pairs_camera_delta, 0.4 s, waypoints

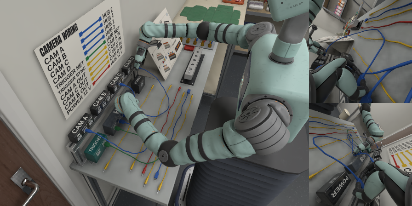R -90 -185 1132, -22 62 75, -32 69 -66, 3, tips 14 28 91, 16 49 91, 6 38 52. L -113 42 1065, -24 58 78, -38 68 -63, 6, tips 14 -26 91, 15 -51 92, 6 -38 52. Base. Camera 829, 0 -70 -72

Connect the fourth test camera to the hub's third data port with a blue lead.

R: position x=-5 y=+1 z=+1 rotation rx=-2.3 ry=+1.6 rz=+0.3 grip=-3 thumb thumb_x=+1 thumb_y=+7 thumb_z=-2 index index_x=+1 index_y=-6 index_z=-4 middle middle_x=+0 middle_y=+0 middle_z=+0 | L: position x=-5 y=-2 z=+2 grip=-6 thumb thumb_x=+1 thumb_y=-9 thumb_z=-4 index index_x=+2 index_y=+9 index_z=-4 middle middle_x=+0 middle_y=+0 middle_z=+1 | base forward=+0 left=+0 turn_left=+0.0
